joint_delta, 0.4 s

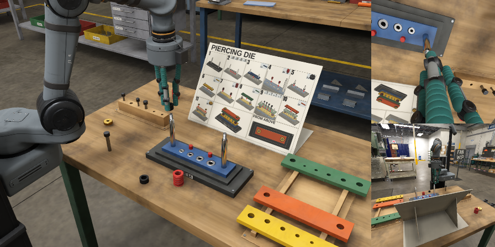R joints 61 -33 8 103 -23 82 73, 406 -282 194, 1 0 -100, -82 57 -1, 27. Torso joints 759. Base. Camera -305 -853 686, 69 50 -53, 57 -82 -3

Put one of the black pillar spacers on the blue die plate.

R511508500497495506481492 B500500500
